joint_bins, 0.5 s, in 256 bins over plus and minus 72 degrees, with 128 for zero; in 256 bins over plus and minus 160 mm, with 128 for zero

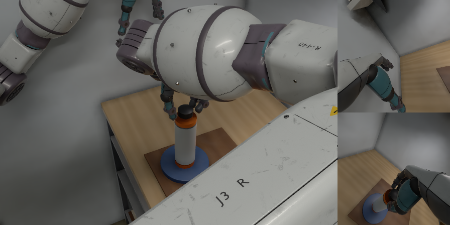R joints 135 19 -109 114 66 -82 109, 664 81 225, 0 -1 -100, 98 -19 0, 47, tips 21 23 153, 30 90 154, 5 91 154. L joints 78 42 -17 106 46 -105 24, 761 347 342, 0 0 -100, -100 0 0, 119, tips 21 13 152, 30 -130 154, 6 -130 154. Torso joints 455. Camera 193 -350 767, 52 54 -66, 71 -70 -2

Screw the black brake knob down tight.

129 145 123 128 138 185 39 98 128 129 128 128 128 128 128 127 128 128 128 128 128 128 128 128 255 128 128 128 128 128 128 128 128 128 128
